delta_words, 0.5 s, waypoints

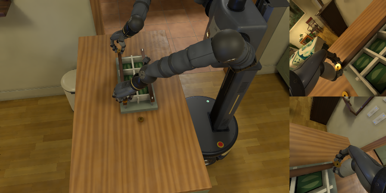R -140 840 962, 0 100 0, -88 0 48, 17, tips 17 29 125, 23 60 125, 6 63 125, -10 41 57, -21 41 52. L -89 841 637, 0 100 1, 99 0 -13, 17, tips 17 -31 124, 25 -62 125, 6 -65 125, -10 -41 57, -21 -41 52. Base. Camera 930, 0 79 61, 100 0 0

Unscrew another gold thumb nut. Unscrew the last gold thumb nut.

R left 1 away 3 ccw 22 close 15t496514496i500497499m500495498r499502498l500500500 L near 3 tipnear 1 ccw 24 tipright 1 close 15t498491497i499506498m499508497r499498499l500499498 B500500500
